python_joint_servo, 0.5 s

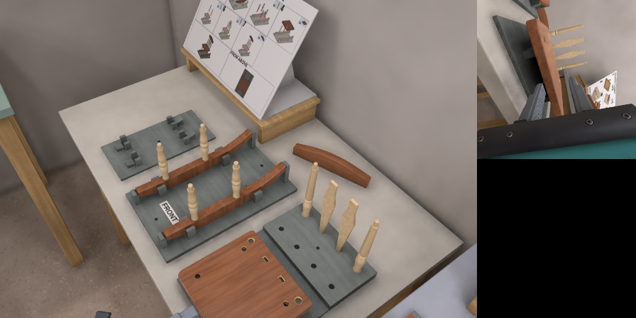R joints 43 8 143 -15 -62 97, 572 -412 761, 86 -51 0, 0 0 100, 40. Base. Camera 337 -621 1514, 61 30 -73, 44 -90 0
arm.servo_j([0.754, 0.143, 2.493, -0.255, -1.079, 1.689])
arm.gripper.move(0.040)
base.move(0.000, 0.000, 0.000)

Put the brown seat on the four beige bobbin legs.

arm.servo_j([0.730, 0.222, 2.419, -0.217, -1.084, 1.678])
